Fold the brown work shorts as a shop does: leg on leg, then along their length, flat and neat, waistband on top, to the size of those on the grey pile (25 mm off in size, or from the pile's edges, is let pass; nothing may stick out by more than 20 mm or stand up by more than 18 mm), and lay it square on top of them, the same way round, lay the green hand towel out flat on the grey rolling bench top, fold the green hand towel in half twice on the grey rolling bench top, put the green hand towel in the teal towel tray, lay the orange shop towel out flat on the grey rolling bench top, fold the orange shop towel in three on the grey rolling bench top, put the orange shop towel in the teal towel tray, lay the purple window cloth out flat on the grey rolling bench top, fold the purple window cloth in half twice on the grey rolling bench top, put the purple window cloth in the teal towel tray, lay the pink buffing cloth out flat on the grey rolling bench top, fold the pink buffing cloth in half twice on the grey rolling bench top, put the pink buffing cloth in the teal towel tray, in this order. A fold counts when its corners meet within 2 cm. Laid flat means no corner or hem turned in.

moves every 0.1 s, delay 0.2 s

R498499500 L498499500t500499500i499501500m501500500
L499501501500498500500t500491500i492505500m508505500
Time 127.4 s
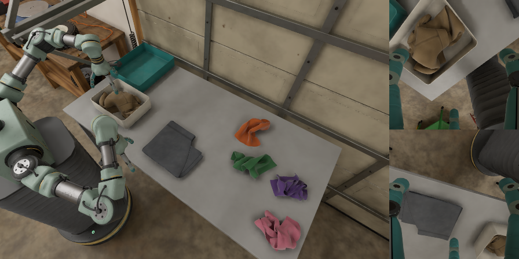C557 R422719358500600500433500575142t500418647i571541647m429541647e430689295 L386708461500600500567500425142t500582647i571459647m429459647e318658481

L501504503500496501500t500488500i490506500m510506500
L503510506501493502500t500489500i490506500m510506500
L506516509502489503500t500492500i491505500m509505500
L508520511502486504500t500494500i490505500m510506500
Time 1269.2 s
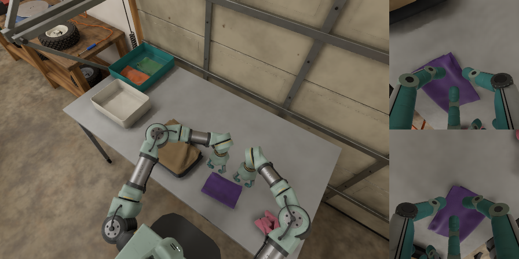C557 R562762348498600496452495413030t500477647i520511647m480511647e583690284 L531763367498600496549505587031t500523647i520488647m480488647e462692367

R500499500
hold
R500499500
hold
hold
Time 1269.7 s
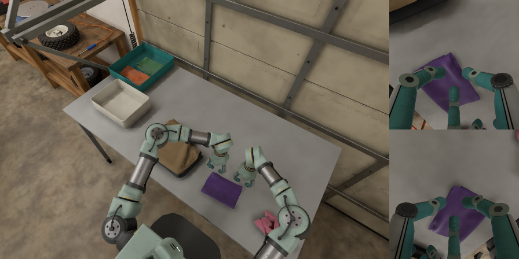C557 R563762349498600496452495413030t500477647i520511647m480511647e583690284 L531763367498600496549505587031t500523647i520488647m480488647e462692367

hold
R496500494502500499500 L497500494501500499500
R492502488504500498500 L494502487504500498500
R486505479506500496500 L489505478507500496500
R481507473509500495500 L487506471509500494500
R477511468512501493500 L485509465512499493500
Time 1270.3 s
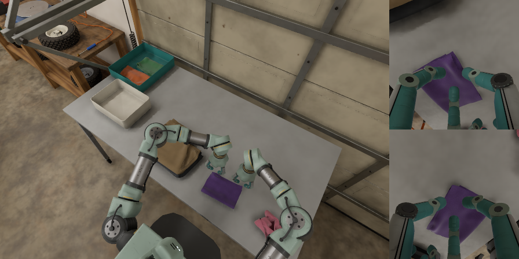C557 R561763346500600500451500413030t500477647i520511647m480511647e585689281 L529764363500600500549500587031t500523647i520488647m480488647e460692368

R476514467514501492500 L484511463514499492500
R478516470515500491500 L485513466515500492500
R482515475515500492500 L487514472515500491500
R487514482512500495500 L491514480511500493500
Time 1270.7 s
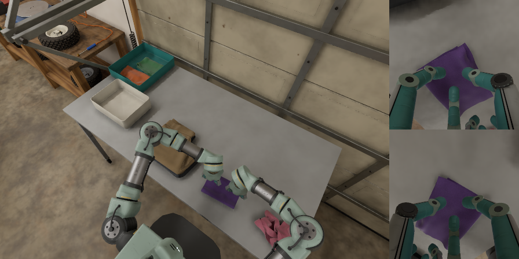C557 R553768335510598516452519414030t500477647i520511647m480511647e590688275 L524768351509598517548481586031t500523647i520488647m480488647e457691368

R491514487507500497500 L493514486507500496500
R494515489504500498500 L495513491504500498500
R494515490503500498500 L494512493503500498500
R495512491 L495510493
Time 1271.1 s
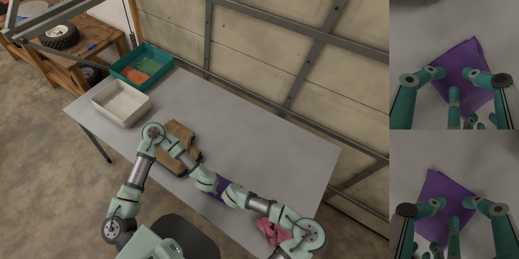C557 R549774330515595528454532417030t500477647i520511647m480511647e591690274 L522774346516595528546468583031t500523647i520488647m480488647e460692368

R496509493 L495507493
R496505494 L496505493
R496503493 L496503493
R496501493 L496502493
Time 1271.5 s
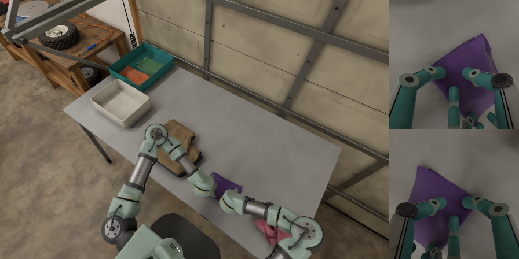C557 R548778327516594529454534418030t500477647i520511647m480511647e591692275 L520777344517594529546466582031t500523647i520488647m480488647e461694368

R497500493 L496501493
R497500494 L495500493
R497499493 L495500493
R497500494 L495500493
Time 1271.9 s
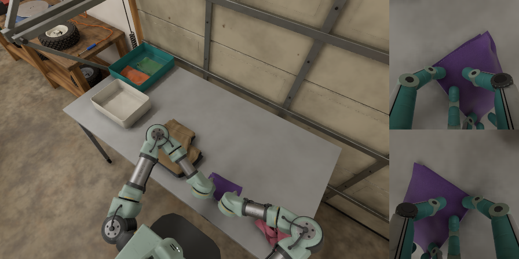C557 R547779325516594529454534418030t500477647i520511647m480511647e591693276 L519778342517594529546466582031t500523647i520488647m480488647e462695368

R496501494 L495501493
R496502494 L496501494
R496502494 L497502495
R497501495 L498502495
